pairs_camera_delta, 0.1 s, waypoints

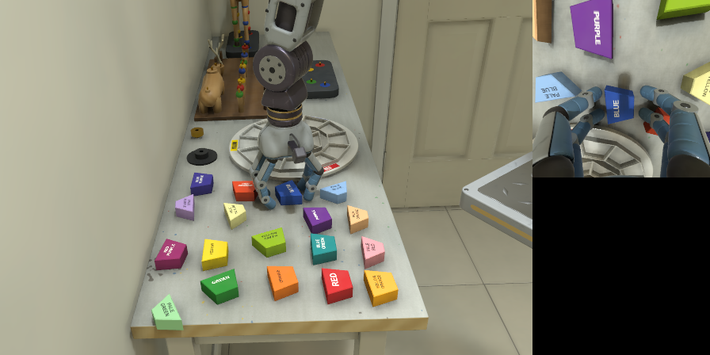R 38 28 951, 4 84 54, -96 19 -22, 53, tips 18 -34 147, 18 35 147, -18 34 147, -18 -34 147. Base. Camera 550, -5 -84 -54

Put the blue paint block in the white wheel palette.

position x=+0 y=+1 z=+1 rotation rx=-0.1 ry=-0.5 rz=-0.2 grip=-22 thumb thumb_x=+0 thumb_y=+13 thumb_z=+0 index index_x=+0 index_y=-12 index_z=+0 middle middle_x=+0 middle_y=-12 middle_z=+0 ring ring_x=+0 ring_y=+12 ring_z=+0 | base forward=+0 left=+0 turn_left=+0.0
